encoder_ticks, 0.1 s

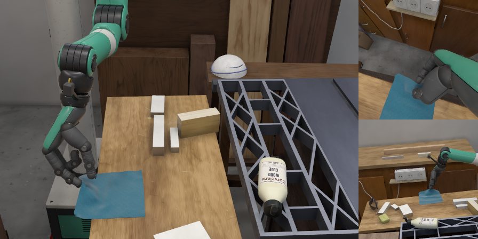R joints 94 28 77 -5 -85 95, 48 -708 49, 50 -37 -78, -85 -6 -52, 7, tips 21 38 153, 24 78 155, 9 55 92. Camera 256 -1467 718, 1 83 -56, 100 0 2
3115,2364,2920,1990,1086,3132,7,21,38,153,24,78,155,9,55,92

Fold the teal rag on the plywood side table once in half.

3068,2367,2942,1893,1042,3135,12,21,36,153,24,80,155,9,55,93
